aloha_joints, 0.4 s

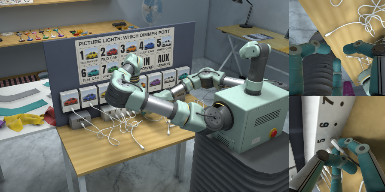R joints 89 -15 -112 67 -159 77 95, 638 183 37, 76 9 -64, -64 26 -73, 20, tips 0 28 102, 11 5 149, -13 6 149. L joints 135 59 -124 111 -103 108 10, 421 346 208, 0 1 -100, 100 0 0, 28, tips 0 22 132, 19 -11 133, -19 -11 133. Torso joints 280. Base. Camera -649 927 924, 76 -46 -47, -51 -86 0
[2.361, 1.032, -2.158, 1.934, -1.791, 1.887, 0.177, 0.20, 0.000, 0.022, 0.132, 0.019, -0.011, 0.133, -0.019, -0.011, 0.133, 1.550, -0.265, -1.962, 1.176, -2.774, 1.351, 1.659, 0.14, 0.000, 0.028, 0.102, 0.011, 0.005, 0.149, -0.013, 0.006, 0.149, 0.280, 0.000, 0.000, 0.000]

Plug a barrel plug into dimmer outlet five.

[2.359, 1.030, -2.158, 1.932, -1.791, 1.886, 0.176, 0.20, 0.000, 0.022, 0.132, 0.020, -0.010, 0.133, -0.019, -0.011, 0.133, 1.542, -0.266, -1.956, 1.145, -2.766, 1.331, 1.643, 0.04, 0.000, 0.028, 0.102, 0.005, 0.004, 0.146, -0.006, 0.004, 0.147, 0.280, 0.000, 0.000, 0.000]
